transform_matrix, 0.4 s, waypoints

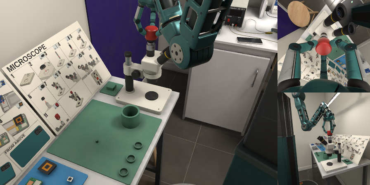R 385 -138 319, 2 0 -100, -59 81 -1, 39, tips 0 -28 152, 24 14 152, -24 14 152. Base. Camera -138 462 677, 55 -55 -63, -72 -69 -1
matrix: -0.807 -0.590 0.020 0.385 -0.590 0.807 0.002 -0.138 -0.017 -0.010 -1.000 0.319; gripper: 0.039; thumb: 0.000 -0.028 0.152; index: 0.024 0.014 0.152; middle: -0.024 0.014 0.152
base: 0.000 0.000 0.000

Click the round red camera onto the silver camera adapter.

matrix: -0.807 -0.590 0.015 0.385 -0.590 0.807 0.008 -0.137 -0.017 -0.003 -1.000 0.303; gripper: 0.024; thumb: 0.000 -0.005 0.141; index: -0.007 -0.001 0.135; middle: 0.006 -0.001 0.135
